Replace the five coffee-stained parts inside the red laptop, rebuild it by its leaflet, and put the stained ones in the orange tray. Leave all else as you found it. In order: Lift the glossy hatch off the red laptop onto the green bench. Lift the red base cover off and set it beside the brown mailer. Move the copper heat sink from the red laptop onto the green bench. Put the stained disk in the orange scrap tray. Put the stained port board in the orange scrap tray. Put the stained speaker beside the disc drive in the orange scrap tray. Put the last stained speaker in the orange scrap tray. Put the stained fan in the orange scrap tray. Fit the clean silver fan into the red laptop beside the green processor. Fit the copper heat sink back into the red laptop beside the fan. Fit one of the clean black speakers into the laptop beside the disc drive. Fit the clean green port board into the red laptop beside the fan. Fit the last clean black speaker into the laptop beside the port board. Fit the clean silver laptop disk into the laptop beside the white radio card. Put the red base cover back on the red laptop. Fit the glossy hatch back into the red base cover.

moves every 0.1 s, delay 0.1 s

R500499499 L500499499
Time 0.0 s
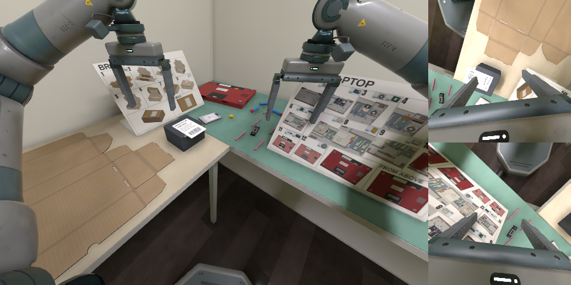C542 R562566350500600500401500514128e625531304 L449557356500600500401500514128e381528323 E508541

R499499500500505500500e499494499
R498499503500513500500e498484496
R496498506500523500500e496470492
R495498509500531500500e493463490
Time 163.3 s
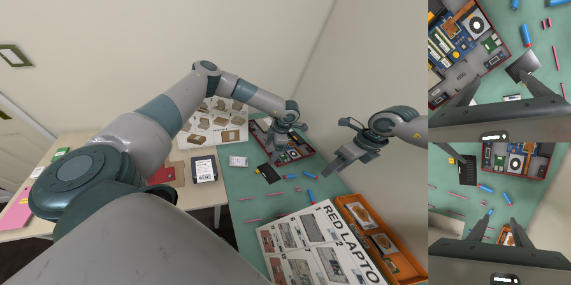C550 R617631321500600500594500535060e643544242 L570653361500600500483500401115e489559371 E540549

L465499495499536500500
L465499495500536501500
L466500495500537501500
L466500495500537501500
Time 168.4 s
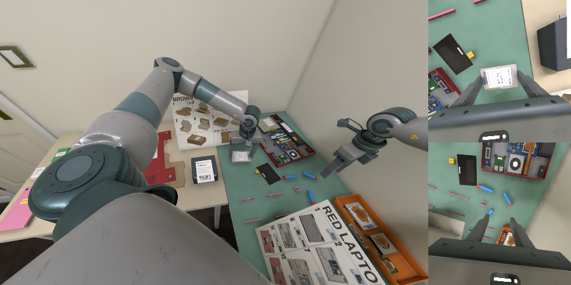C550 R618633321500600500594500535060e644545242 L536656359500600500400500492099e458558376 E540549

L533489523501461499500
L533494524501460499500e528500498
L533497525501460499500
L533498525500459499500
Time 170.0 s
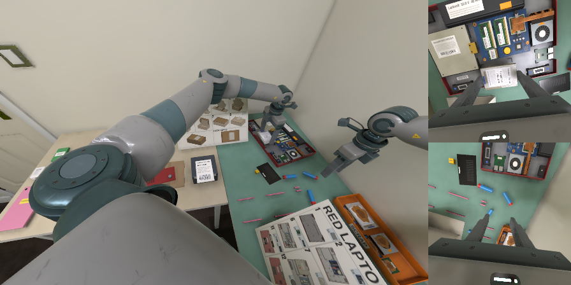C550 R617632321500600500594500535060e643544242 L576656394501600500530500405099e496564368 E540549

hold
hold
hold
hold
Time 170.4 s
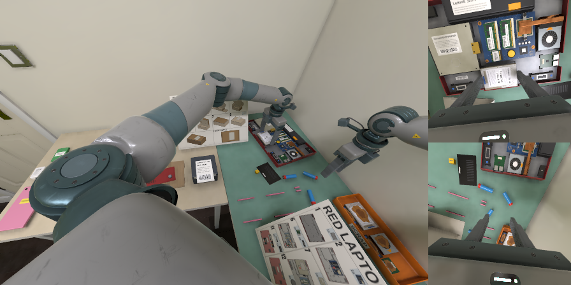C550 R617632321500600500594500535060e643544242 L577658395501600500535500406099e498567367 E540549

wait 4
L498504499500500501500
L498510498499500503500
L498512498
L499509498500500502500
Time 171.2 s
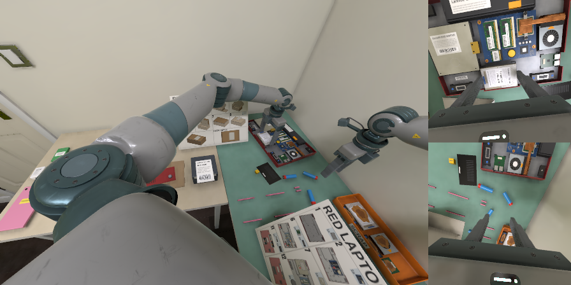C550 R617632321500600500594500535060e643544242 L577660395500600500535500406099e499568366 E540549

L499505499
L499503499
hold
hold
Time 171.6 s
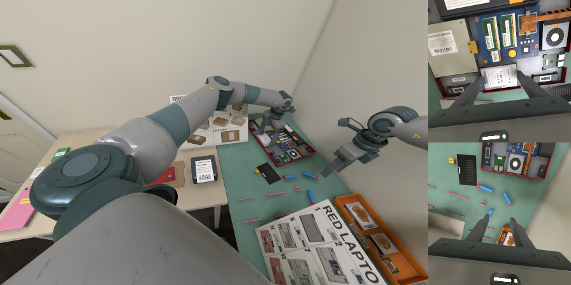C550 R617632321500600500594500535060e643544242 L577663395498600500535500406099e501569365 E540549

L499501499
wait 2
L499499499
L498497499
hold
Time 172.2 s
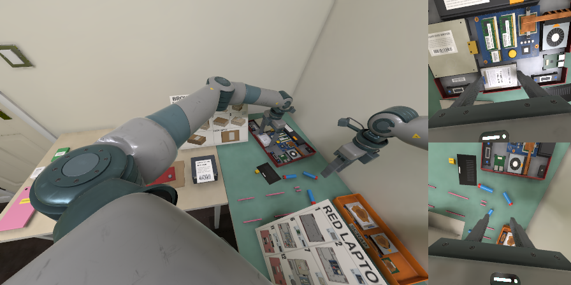C550 R617632321500600500594500535060e643544242 L577663395498600499535500406099e502570365 E540549

L498497499500500500500
hold
hold
hold
hold
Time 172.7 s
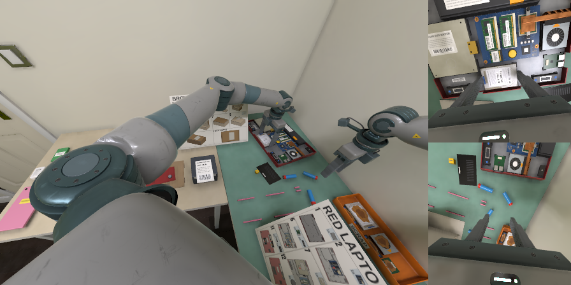C550 R617632321500600500594500535060e643544242 L577663394498600499535500406099e501569365 E540549

hold
L499497499500500500514
L498497499500500500508
hold
L499499499
L500495499
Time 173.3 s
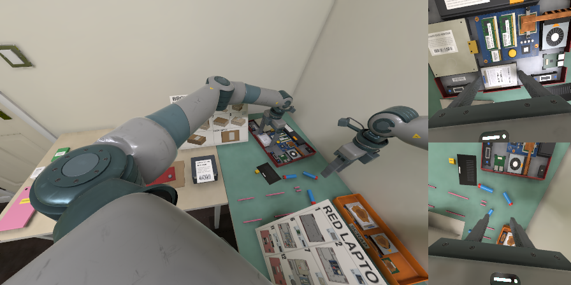C550 R617632321500600500594500535060e643544242 L577662395498600499535500406107e502569365 E540549

L500486499
L498478497500498500500e498486501
L496475494500494500500
L490476488501487500500
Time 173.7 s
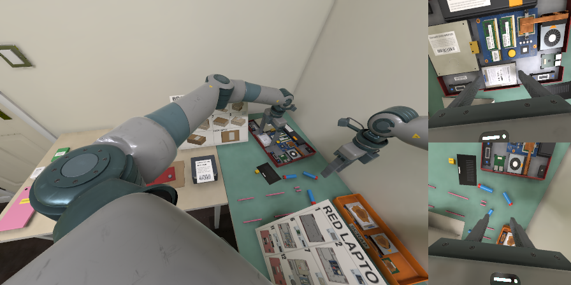C550 R617632321500600500594500535060e643544242 L577659394498600499535500406107e501567366 E540549

L484477482501478500500
L475477475501469500460
L466479471500463500460
L456481468500460500460
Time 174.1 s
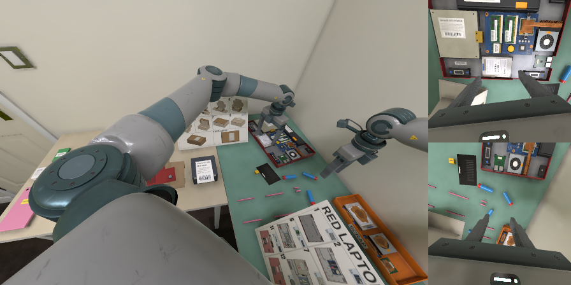C550 R617633321500600500594500535060e643545242 L572652389498600500556501417095e493561370 E540549

L447484468500460500479
L438486469500462500500e442485513
L431488473500467500500e435487510
Re499501502 L426490477499473500500e432489506
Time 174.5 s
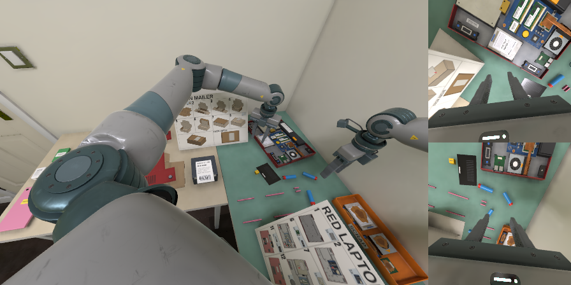C550 R617633321500600500594500535060e643545242 L556646379499600501587501451046e474555375 E540549

L424492482499478500500
L422494485499483501500
L421495488499486501500
L421496489499489501500
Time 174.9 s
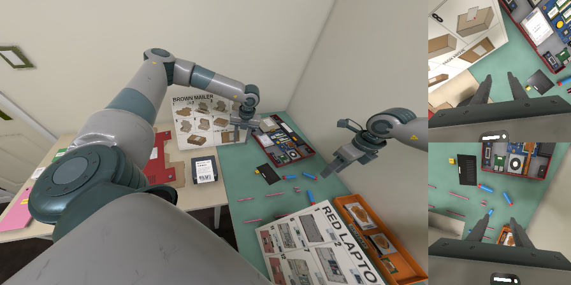C550 R617633321500600500594500535060e644545242 L530643372500600501598500478046e449551376 E540549

L422497491499491501500
L422498492500493501500
L422499493500495501500e425502472
L421500493500496501500e425504467
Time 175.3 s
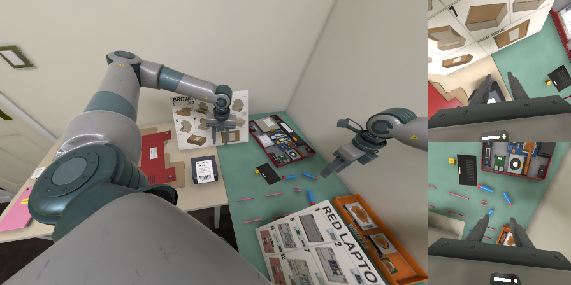C550 R618633321500600500594500535060e644545242 L504642369500600500599500490046e422552370 E540549

L422500493500496500500e425506460
L422501492500495500500e428508455
L423503491500495500500
L423504492500494501500
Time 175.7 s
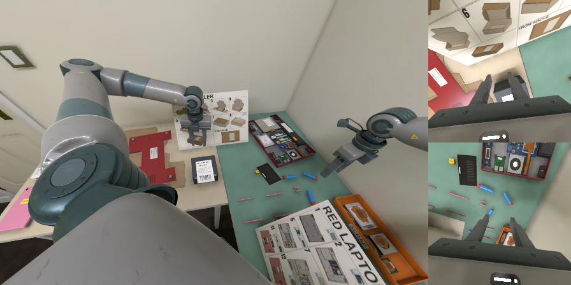C550 R618633321500600500594500535060e644545243 L477643367500600501600500495046e395554356 E540549

L424505492500494501500
L423506492500493501500
L423507492500493500500e451509433
L424508492500492500500e458510433
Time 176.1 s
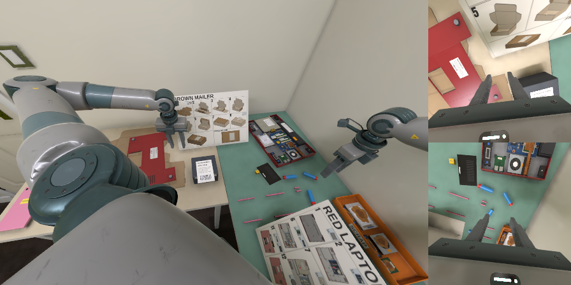C550 R618633321500600500594500535060e644545243 L450645365500600501600500503046e373557335 E540549

L426509492500492500500e464507435
L430509493500492501500e472504442
L435509493500492501500e478502448
L442509494500493501500e484501457
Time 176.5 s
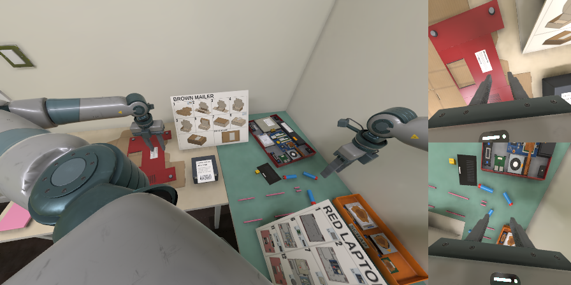C550 R618632322500600500594500535060e644545243 L424648362501600500599499512046e359559311 E540549

L448509495500494500500e488502463
L454510496500494500500e491501470
L457510496501494500500e493501473
L460513496501495501500e495501479
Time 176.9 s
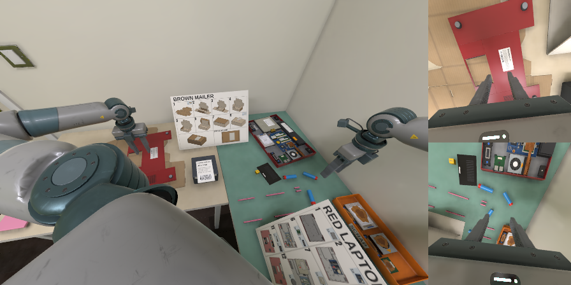C550 R618633322500600500594500535060e644545243 L405651361501600500598499520046e354560297 E540549

L461516496500495501500e496504482
L468518496500496501500e498504489
L477519497
L487515498
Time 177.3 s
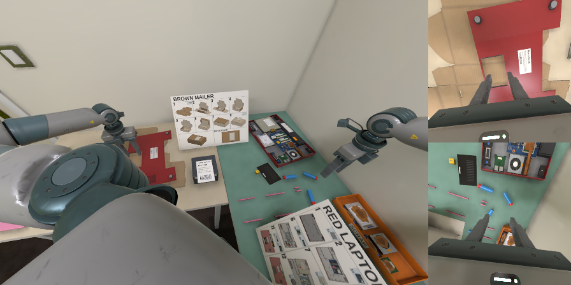C550 R618633322500600500594500535060e644545243 L392657360501600500597499526046e352561290 E540549

hold
L499502499
hold
hold
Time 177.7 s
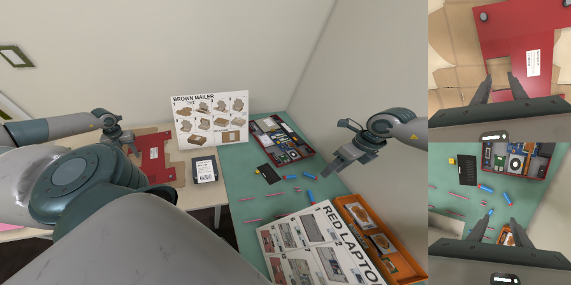C550 R618633322500600500594500535060e644545243 L389661359500600500596500527046e352562289 E540549

hold
hold
L501499498
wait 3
L501505499500499500500e500507501
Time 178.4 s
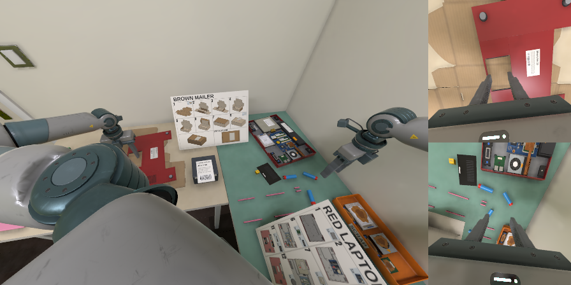C550 R618633322500600500594500535060e644545243 L389661359500600500596500527046e352562289 E540549

L502511499
L502515499
L501514499
L500510498
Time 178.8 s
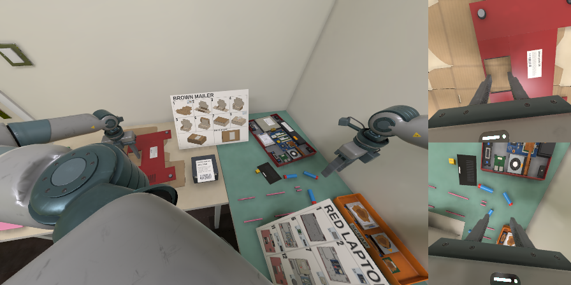C550 R618631322500600500594500535060e644544243 L390664359500600500596500527046e353562290 E540549

L500505499500500500500
hold
L500500499500500500522
L500499499
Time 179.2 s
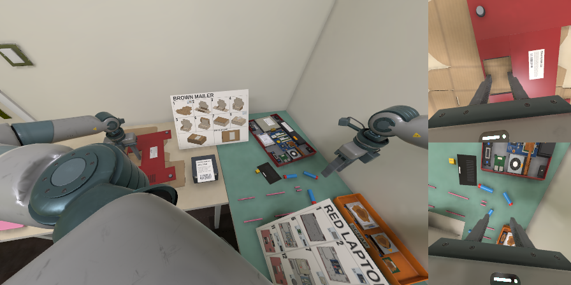C550 R618631322500600500594500535060e644544243 L390666359500600500596500527046e353563291 E540549

hold
hold
L500498498
L500495498
L500491499
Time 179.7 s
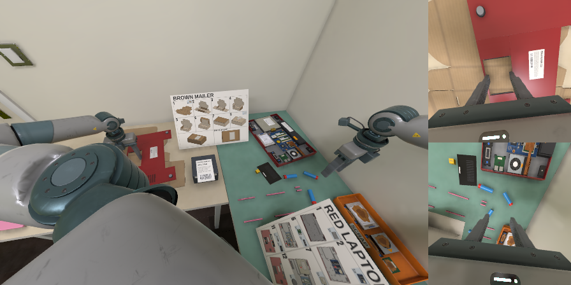C550 R618631322500600500594500535060e644544243 L390666359500600500596500527057e353563291 E540549

L500486499
L500483499e499498496
L500486499e499499496
Le500501499
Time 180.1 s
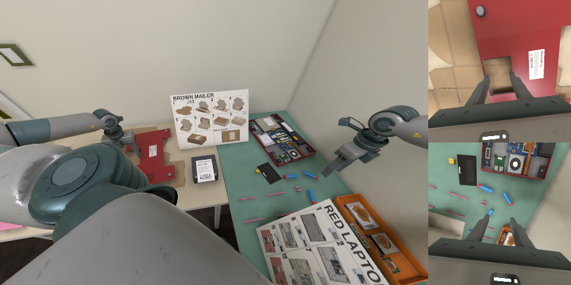C550 R618631322500600500594500535060e644544243 L390661359500600500596500527057e353561290 E540549

hold
hold
hold
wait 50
R499475491 L501490498
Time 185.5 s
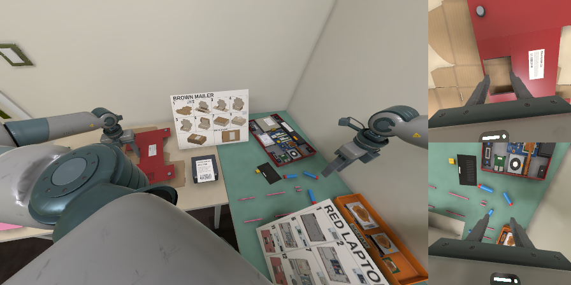C550 R618631322500600500594500535060e644544243 L390661359500600500596500527057e352562289 E540549

R498452485 L501480498500499499500
R497437480 L502466496500498499500e498495491
R497440480 L503455494500497500500e498494490
R498459486 L506442493500496500500e497490487
